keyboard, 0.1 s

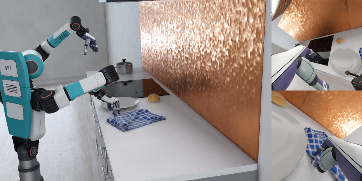R -159 685 2033, 21 98 -5, 94 -21 -26, 5, tips 15 30 122, 16 64 122, 6 36 87, -8 31 78, -18 32 71. L -310 301 2176, 0 100 0, -56 0 -83, 93, tips 15 10 122, 21 -103 119, 4 -105 123, -13 -106 119, -28 -102 98. Camera 1615, -1 26 97, 100 5 0

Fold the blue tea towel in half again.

R> a1 x5 thumb 0 2 0 index 0 -3 0
